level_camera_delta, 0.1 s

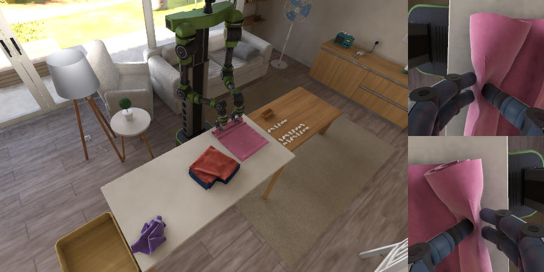R 199 1321 1273, -14 97 19, -58 -23 78, 7, tips 0 -11 146, 12 12 149, -12 12 148. L 338 1320 1387, -15 97 18, 61 23 -76, 5, tips 0 15 146, 12 -8 148, -12 -8 148. Base. Camera 2140, 4 75 66, 100 -5 0

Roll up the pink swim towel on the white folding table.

R502498498520500515493t500507498i500491497m500493497 L502498498519500516495t500493498i500509496m500509496 B500500500
